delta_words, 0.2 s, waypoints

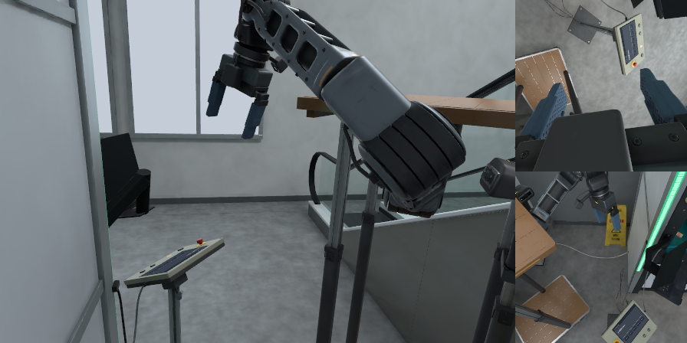R -53 86 681, -28 94 20, -76 -34 55, 93. Camera 1558, 1 27 96, 100 -4 0

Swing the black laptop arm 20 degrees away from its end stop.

done
